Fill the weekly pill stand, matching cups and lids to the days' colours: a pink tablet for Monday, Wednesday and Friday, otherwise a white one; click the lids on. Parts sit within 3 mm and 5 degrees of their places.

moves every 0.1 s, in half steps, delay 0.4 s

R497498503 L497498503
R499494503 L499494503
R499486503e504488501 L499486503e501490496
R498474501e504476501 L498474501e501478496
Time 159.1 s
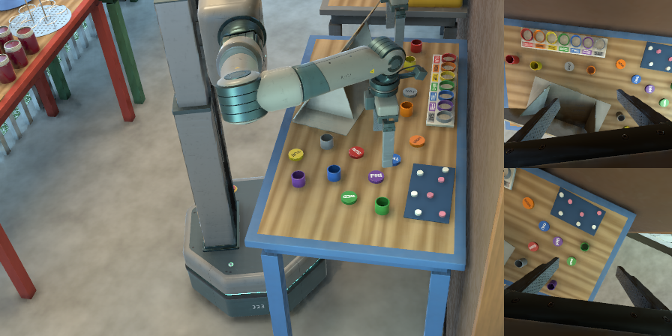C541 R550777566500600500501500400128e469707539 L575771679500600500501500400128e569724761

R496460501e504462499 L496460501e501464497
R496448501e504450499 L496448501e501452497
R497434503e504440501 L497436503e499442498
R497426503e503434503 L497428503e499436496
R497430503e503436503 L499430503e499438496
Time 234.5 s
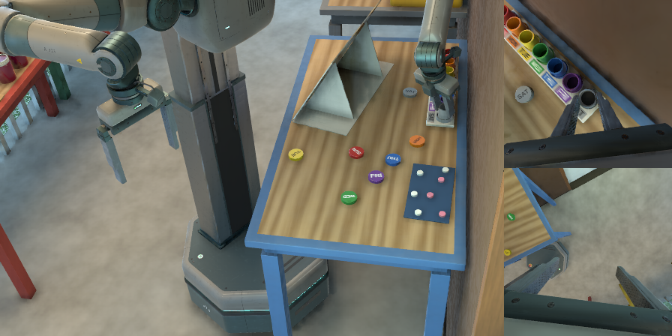C541 R418727514500600500426500433128e343657556 L613829660528594521561500421039e610712709

hold
L498484501
L497466500
L492444491498504501500
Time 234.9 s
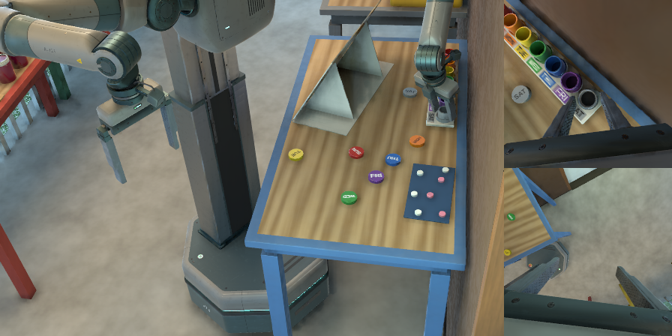C541 R418727514500600500426500433128e343657556 L613831660528594522561500421055e610713709

L486432478497510503500
L473436455497520505500
L459450433495530507500e503472461
L446472404495538509500e502484433
L438490385495542512476
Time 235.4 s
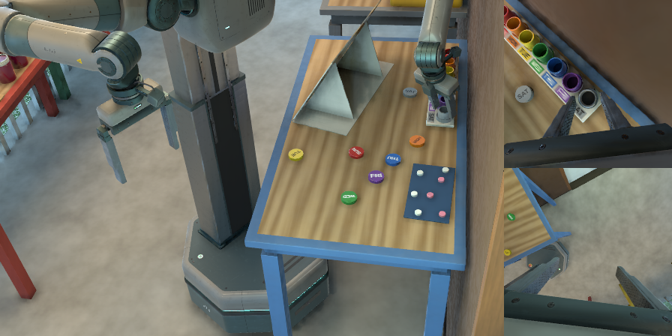C541 R418727514500600500426500433128e343657556 L613827659528594521561500420055e610711710

L434508375494542515500
L433520371494542515500
L433528368494542515500
L435532369494544515500
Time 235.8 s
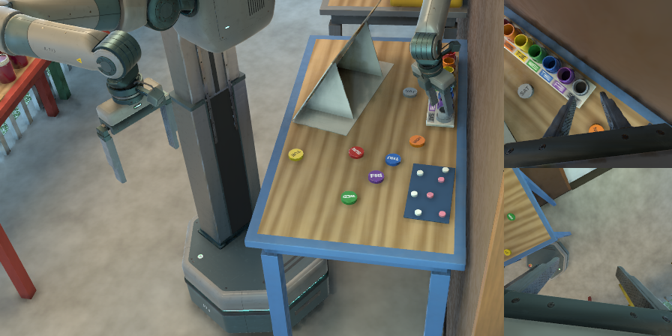C541 R417727514500600500426500433128e343657556 L607819650527595515549500413055e611707706

L439534374496548517500e474524397
L445532384496548514500e472520404
L451534401497546513500
L456536419498542510500
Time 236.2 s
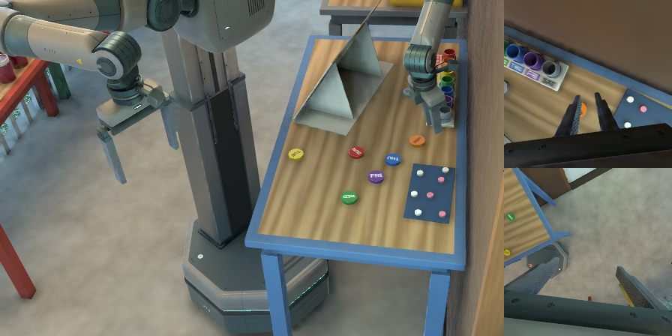C541 R418727514500600500426500433128e343657556 L599820632523597508530501405031e609709691

L465536443498530507500
L478530464498520504500
L489520483
hold
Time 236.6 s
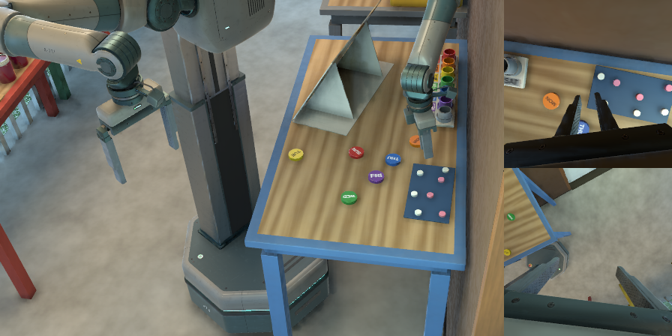C541 R417727514500600500426500433128e343657556 L588827610515599501502501400031e605713675

hold
hold
hold
L498504504
